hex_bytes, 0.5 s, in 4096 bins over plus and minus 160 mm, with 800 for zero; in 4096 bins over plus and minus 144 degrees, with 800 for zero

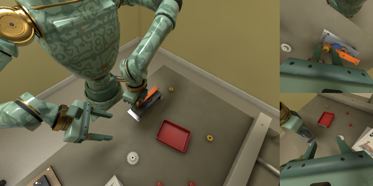R -106 410 153, 74 67 8, 12 -1 -99, 66. L -15 491 292, 1 100 0, 47 0 88, 32. Base. Camera 588, 0 82 58, 100 0 0

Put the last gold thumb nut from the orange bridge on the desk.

8008008008008008006667F78037FB8007FD810D96800800800
